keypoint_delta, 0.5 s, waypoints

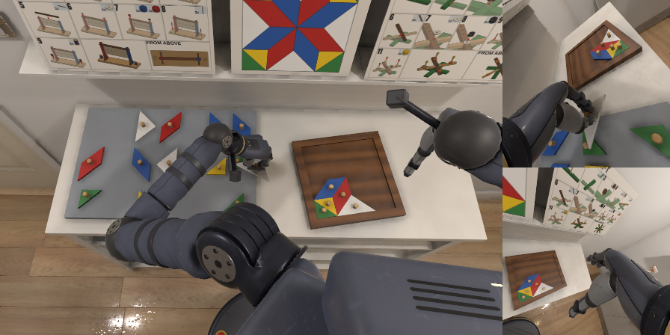R 338 592 312, 0 100 0, 65 0 76, 96, tips 15 -12 123, 21 106 124, 4 106 125, -13 107 122, -28 104 102. L 43 982 452, 0 100 0, -96 0 -27, 6, tips 15 -34 124, 24 -53 125, 7 -58 126, -9 -41 63, -21 -39 57. Base. Camera 1057, 2 91 41, 100 -3 0

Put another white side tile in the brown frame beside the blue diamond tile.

R500500500 L620499492505500514496500487t500498499i500501500m500502499r500500500l500500500
